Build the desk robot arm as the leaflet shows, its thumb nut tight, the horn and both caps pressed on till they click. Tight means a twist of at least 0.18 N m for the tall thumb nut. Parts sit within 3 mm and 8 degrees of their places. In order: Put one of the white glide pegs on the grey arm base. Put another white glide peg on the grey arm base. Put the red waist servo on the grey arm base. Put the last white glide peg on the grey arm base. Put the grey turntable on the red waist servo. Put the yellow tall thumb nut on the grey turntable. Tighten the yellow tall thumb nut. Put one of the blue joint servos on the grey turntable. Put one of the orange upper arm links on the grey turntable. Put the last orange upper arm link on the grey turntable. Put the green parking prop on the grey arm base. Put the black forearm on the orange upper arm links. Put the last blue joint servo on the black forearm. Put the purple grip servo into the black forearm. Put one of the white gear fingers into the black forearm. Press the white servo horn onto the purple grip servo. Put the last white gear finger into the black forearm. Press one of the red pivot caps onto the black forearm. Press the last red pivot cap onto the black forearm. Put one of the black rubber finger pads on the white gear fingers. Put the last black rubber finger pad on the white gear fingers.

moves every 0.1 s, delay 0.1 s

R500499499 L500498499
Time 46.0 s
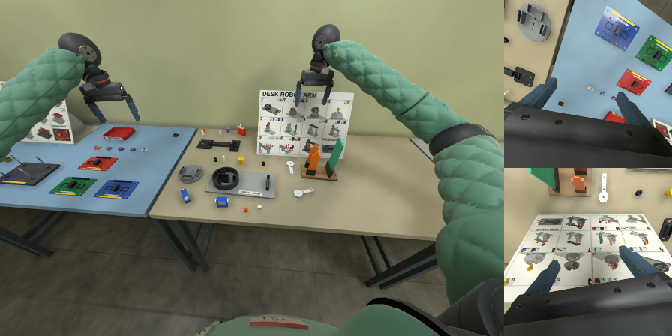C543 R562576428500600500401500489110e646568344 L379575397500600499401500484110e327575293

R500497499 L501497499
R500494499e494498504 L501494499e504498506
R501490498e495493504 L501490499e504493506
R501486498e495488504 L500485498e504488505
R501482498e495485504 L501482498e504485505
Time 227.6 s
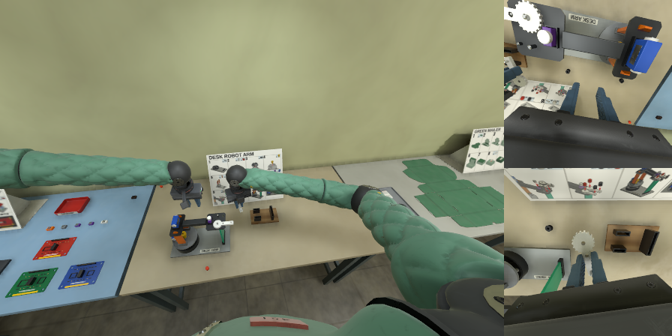C543 R487676370500600501592500538013e609628342 L437656358501600508400502493025e332554303

R489470480500466500500 L457515536506503500500
R489474479500465500500 L455516536506503500500
R489477478500466500500 L456517537506504500500e496508493
R489476479500466500500 L457517537506503500500e499507498
R489478479499467500500 L459517536506503500500e501508501
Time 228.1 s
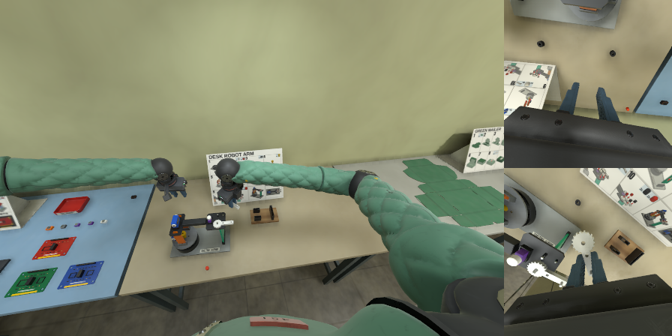C543 R480661360500600501554499584013e604618351 L414665377503598517400503500033e326558294

R489482479499467500500 L458519537506503500500e501512501
R490486481499470501500 L459518537506503500500e503511504
R491493483500474501500 L460519535506503500500e505512507
R494504487500482500500 L460518534506503500500e507513510
R497510491500489500500 L458518535506503501500e508513511
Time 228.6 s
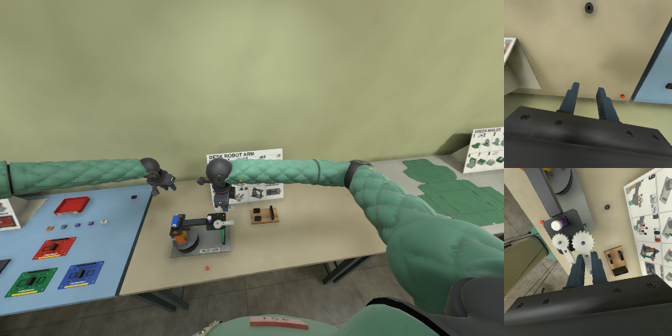C543 R474654351500600500503500600013e599611356 L392675396505596526400503505033e326561293

R500510496500495500500 L457519535506503501500e510517513
R502506498 L458521536506503501500e512521515
L460521534506503500500e514522517
L461523532506503500500e516525519
L467522527505502500500
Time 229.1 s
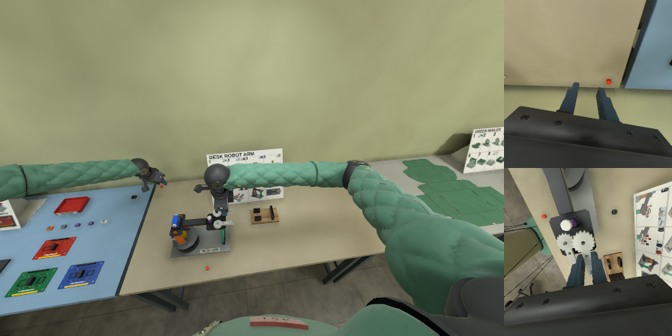C543 R473658349500600500492500600013e598612356 L370687414506594535401502511033e329568296

L474523522505501501500
R501499499 L485520514
L494517508
L499510503501500500500
L502506500
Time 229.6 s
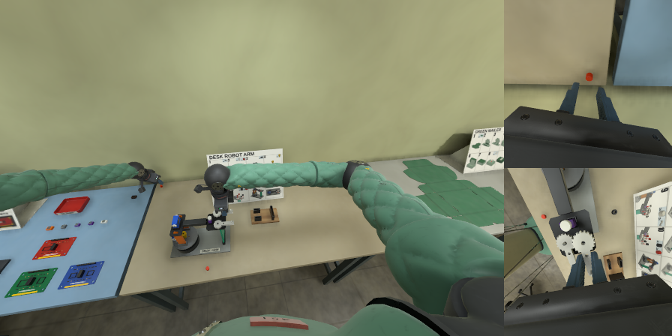C543 R473658349500600500493500600013e599612356 L357698424507591540401501514033e334577300

hold
hold
hold
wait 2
L502497498
L503496498
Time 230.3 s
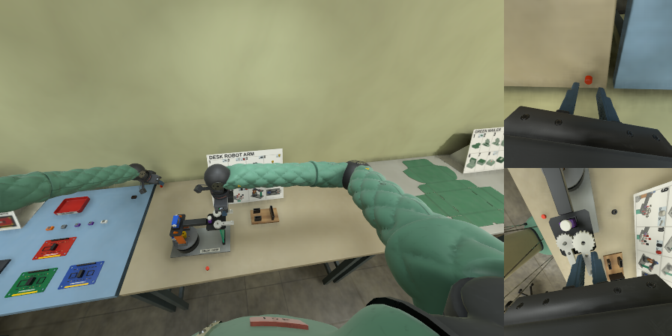C543 R473658349500600500493500600013e598612356 L357701425507591541401501514033e335579301

hold
hold
hold
R501501499
R502503499
hold
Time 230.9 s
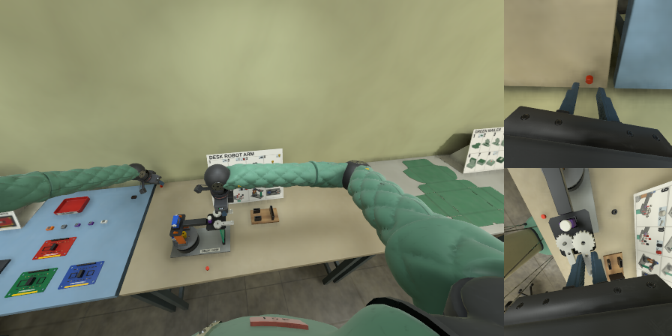C543 R473658349500600500493500600013e598612356 L357700424507591541401501514033e334579301

hold
R501499499
R501499499500499500500
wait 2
R501499499
R501501499
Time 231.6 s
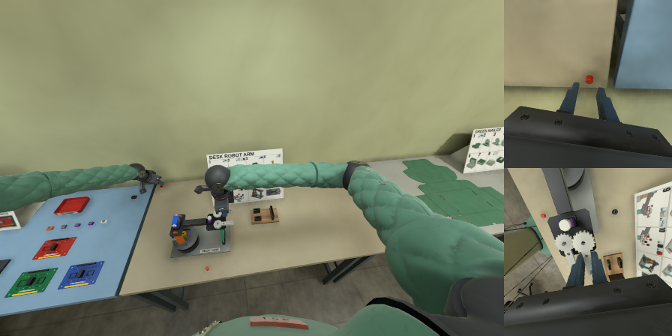C543 R473659349500600500492500600013e599612356 L357700424507591541401501514033e334579301

R500504499
R500504500
R500503500
R501502499
R502503499
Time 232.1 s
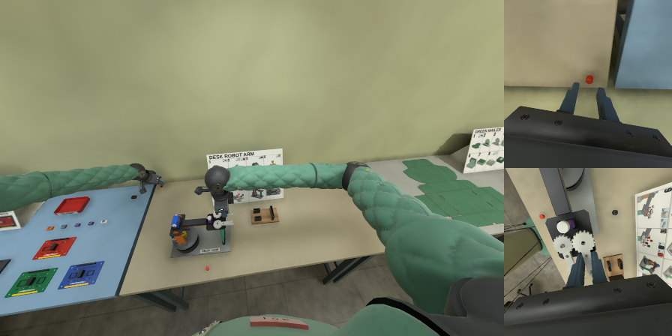C543 R473661350500600500492500600013e598613355 L357700424507591541401501514033e334579301

R502505499500500500500
R502506500
R502505499
R502505499
R501504498
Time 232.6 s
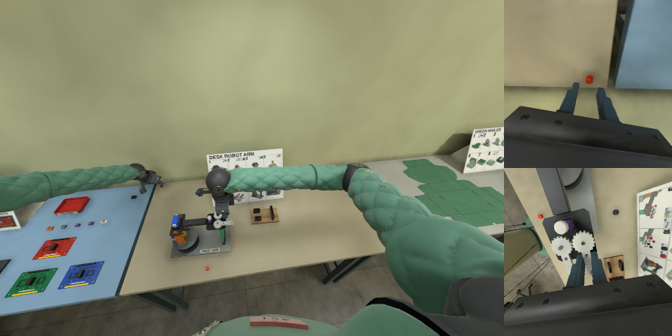C543 R473664350500600500492500600013e599614355 L357700424507591541401501514033e335579301

R501503498
hold
R501501499
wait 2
R501500499500500500514
R501499499500500500511
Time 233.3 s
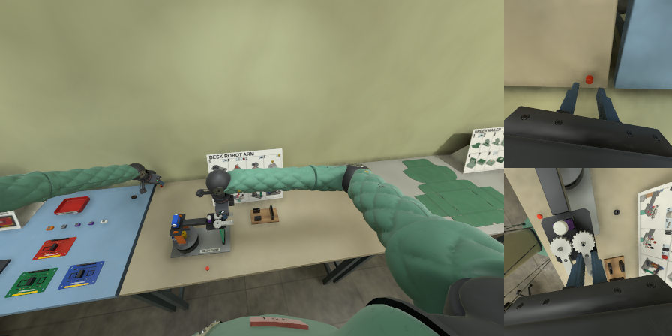C543 R473665350500600500492500600013e599614354 L357700425507591541401501514033e334579301

hold
hold
hold
R502498498
hold
hold
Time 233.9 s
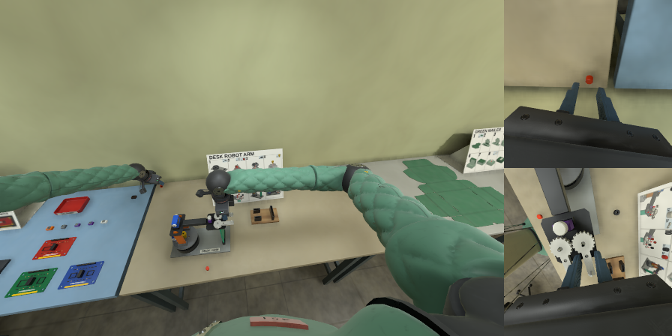C543 R473665349500600500492500600024e599614354 L357700424507591541401501514033e334579301

hold
R501491499
R501482498
R499471495
R496465488500500500509
R487473473
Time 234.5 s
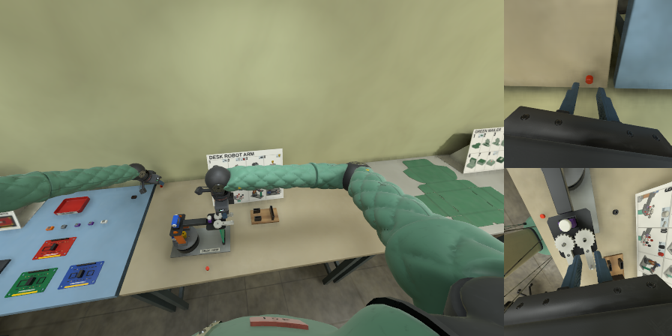C543 R473659349500600500492500600024e598612356 L357700424507591541401501514033e334579301

R480487458
R474503449
R473514448500501500500
R475527450
R480537456
